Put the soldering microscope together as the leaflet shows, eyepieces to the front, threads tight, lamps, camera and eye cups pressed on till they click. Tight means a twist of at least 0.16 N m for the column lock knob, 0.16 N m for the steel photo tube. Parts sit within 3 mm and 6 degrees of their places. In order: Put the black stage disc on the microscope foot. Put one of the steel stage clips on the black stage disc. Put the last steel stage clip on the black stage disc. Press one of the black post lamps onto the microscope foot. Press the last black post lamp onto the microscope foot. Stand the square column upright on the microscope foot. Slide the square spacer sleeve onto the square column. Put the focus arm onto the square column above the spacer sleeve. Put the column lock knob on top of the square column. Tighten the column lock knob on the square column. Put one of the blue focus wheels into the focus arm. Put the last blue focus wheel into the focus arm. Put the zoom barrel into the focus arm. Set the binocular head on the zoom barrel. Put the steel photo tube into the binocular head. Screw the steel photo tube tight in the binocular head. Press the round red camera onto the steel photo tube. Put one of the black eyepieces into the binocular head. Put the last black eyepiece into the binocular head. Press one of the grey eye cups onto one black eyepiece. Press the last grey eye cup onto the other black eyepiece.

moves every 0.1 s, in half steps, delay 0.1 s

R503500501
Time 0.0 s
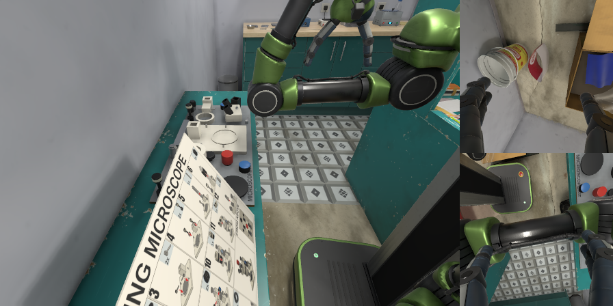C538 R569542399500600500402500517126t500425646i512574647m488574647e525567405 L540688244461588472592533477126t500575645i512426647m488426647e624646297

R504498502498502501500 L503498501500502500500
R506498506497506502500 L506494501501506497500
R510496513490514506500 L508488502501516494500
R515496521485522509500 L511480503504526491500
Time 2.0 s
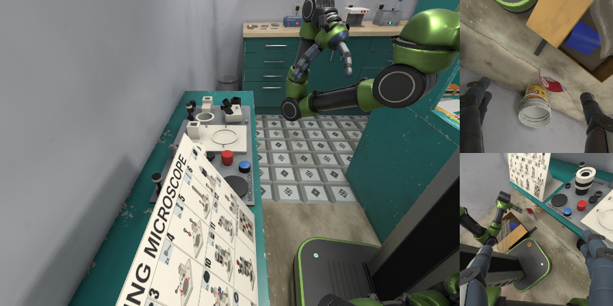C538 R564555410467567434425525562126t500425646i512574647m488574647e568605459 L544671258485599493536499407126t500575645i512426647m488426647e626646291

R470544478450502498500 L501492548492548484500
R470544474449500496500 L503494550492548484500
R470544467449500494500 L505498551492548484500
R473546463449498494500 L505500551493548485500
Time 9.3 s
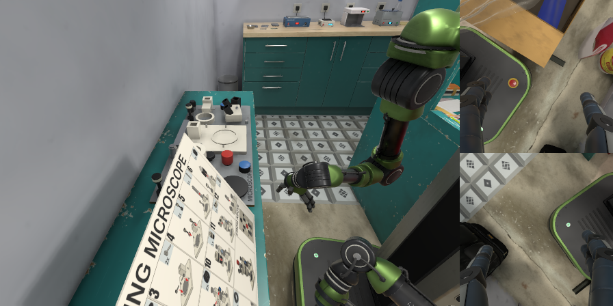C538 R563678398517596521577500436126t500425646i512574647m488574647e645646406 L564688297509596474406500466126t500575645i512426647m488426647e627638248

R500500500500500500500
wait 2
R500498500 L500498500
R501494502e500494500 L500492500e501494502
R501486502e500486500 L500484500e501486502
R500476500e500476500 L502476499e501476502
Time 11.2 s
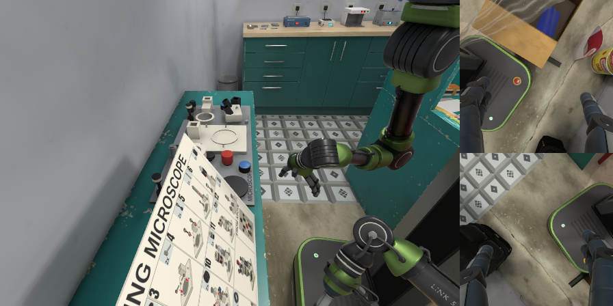C538 R563654398518596521577500436126t500425646i512574647m488574647e644624405 L564664297509596474406500466126t500575645i512426647m488426647e627616248

R500446500e500444500 L502446499e501444502
R500444500e500444500 L500442500e501444502
R500444500e500444500 L501444502e501444502
R500446500e500444500 L501444502e501444502
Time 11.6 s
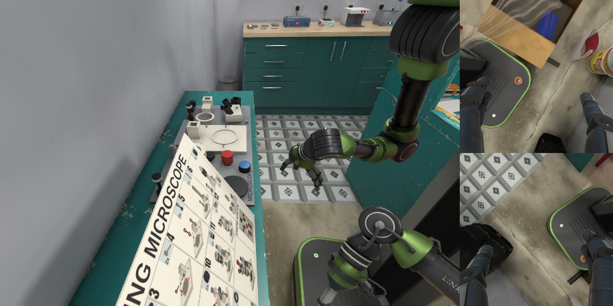C538 R563645398518596521577500436126t500425646i512574647m488574647e644615405 L564655297509596474406500466126t500575645i512426647m488426647e627607248

R500442500e500444500 L501442502e501444502
R500442500e500444500 L500444500e501444502
R501442502e500444500 L500444500e501444502
R501444502e500444500 L500444500e501444502
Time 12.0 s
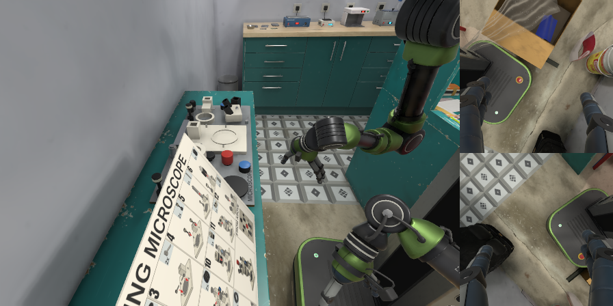C538 R563636398518596521577500436126t500425646i512574647m488574647e644606405 L564646297509596474406500466126t500575645i512426647m488426647e627598248

R501446502e500444500 L502444499e501444502
R500446500e500444500 L502444499e501444502
R500446500e500444500 L502446499e501444502
R502444499e500444500 L500446500e501444502
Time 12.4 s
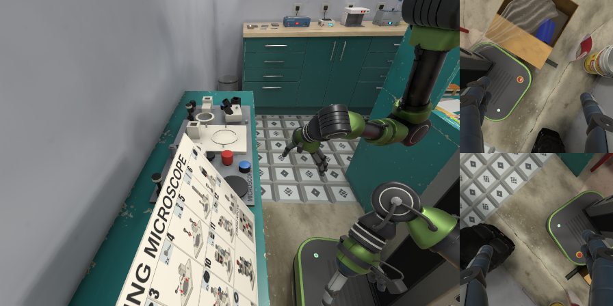C538 R563627398518596521577500436126t500425646i512574647m488574647e644598405 L564637297509596474406500466126t500575645i512426647m488426647e627589248

R502444499e500444500 L500446500e501444502
R500442500e500444500 L501442502e501444502
R500444500e500444500 L501442502e501444502
R500444500e500444500 L501444502e501444502
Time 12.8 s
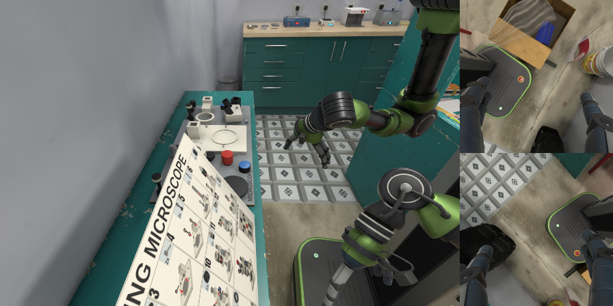C538 R563619398518596521577500436126t500425646i512574647m488574647e644589405 L564629297509596474406500466126t500575645i512426647m488426647e627580248

R500444500e500444500 L500444500e501444502
R500444500e500444500 L500444500e501444502
R501444502e500444500 L500442500e501444502
R501442502e500444500 L500442500e501444502
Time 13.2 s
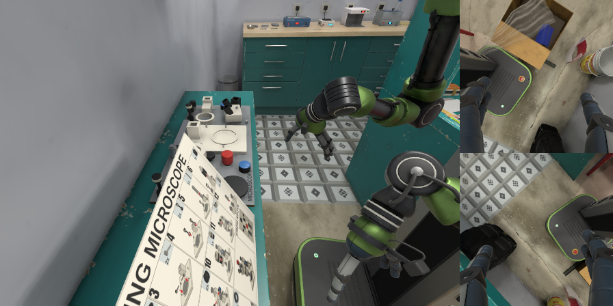C538 R563610398518596521577500436126t500425646i512574647m488574647e644580405 L564620297509596474406500466126t500575645i512426647m488426647e627571248

R503442501e500444500 L502442499e501444502
R502444499e500444500 L502444499e501444502
R502446499e500444500 L503446501e501444502
R500444500e500444500 L501446502e501444502
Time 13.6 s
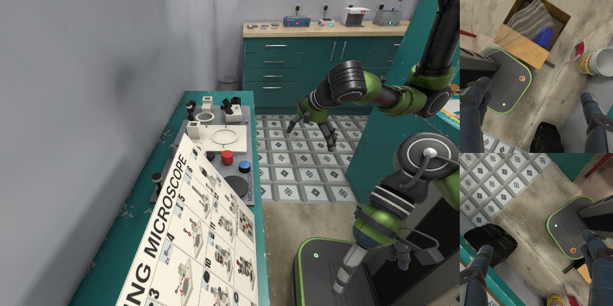C538 R563601398518596521577500436126t500425646i512574647m488574647e644571405 L564611297509596474406500466126t500575645i512426647m488426647e627563248

R500444500e500444500 L501444502e501444502
R500444500e500444500 L500444500e501444502
R500444500e500444500 L500442500e501444502
R500444500e500444500 L500444500e501444502
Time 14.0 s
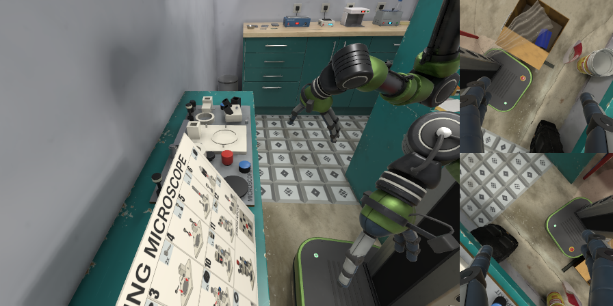C538 R563592398518596521577500436126t500425646i512574647m488574647e644562405 L564602297509596474406500466126t500575645i512426647m488426647e627554248

R501444502e500444500 L502444499e501444502
R501448502e502444499 L502448499e501444502
R501454502e503444501 L502454499e501444502
R500462500e504448502 L501462502e501450502
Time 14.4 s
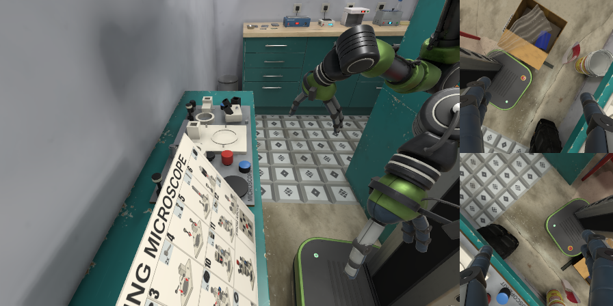C538 R563583398518596521577500436126t500425646i512574647m488574647e644553405 L564593297509596474406500466126t500575645i512426647m488426647e627545248

R502470499e503460501 L501470502e501462502
R502480499e501474502 L501480502e501476502
hold
hold
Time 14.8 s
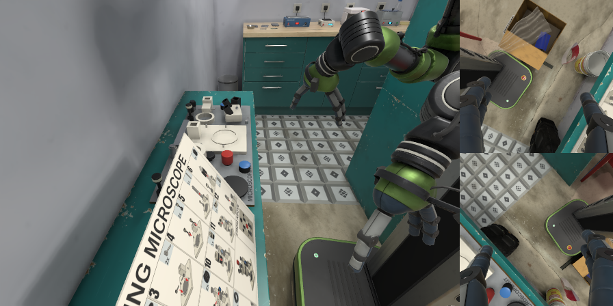C538 R563578398518596521577500436126t500425646i512574647m488574647e644547406 L564588297509596474406500466126t500575645i512426647m488426647e627538248

hold
hold
B501497501
B504489502
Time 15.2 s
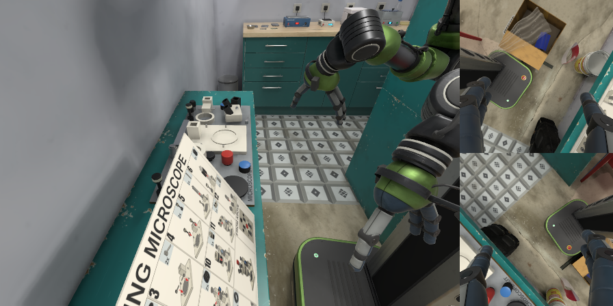C538 R563578398518596521577500436126t500425646i512574647m488574647e644546406 L564588297509596474406500466126t500575645i512426647m488426647e627538248

B508479504
B512469506
L497496511499500498500 B516459508
B519451509
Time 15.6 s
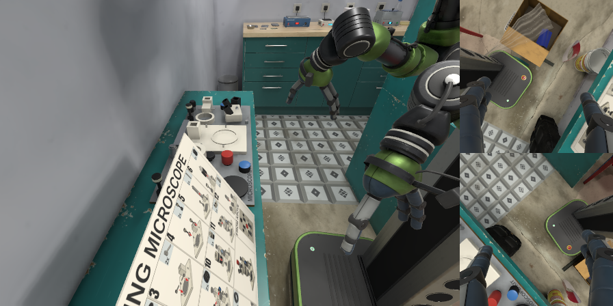C538 R560578407517596522578501437126t500425646i512574647m488574647e642546414 L563588306509596475406500465126t500575645i512426647m488426647e626538257

B521446511
B522442512
B523439512
R500498500 L502500499 B524438512
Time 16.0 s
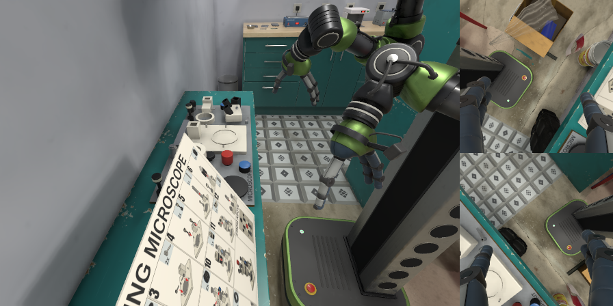C538 R553578431517596522580500439126t500425646i512574647m488574647e635546439 L558588330511596475408500461126t500575645i512426647m488426647e624538281

B523440512
B522443511
B520447510
B518454509
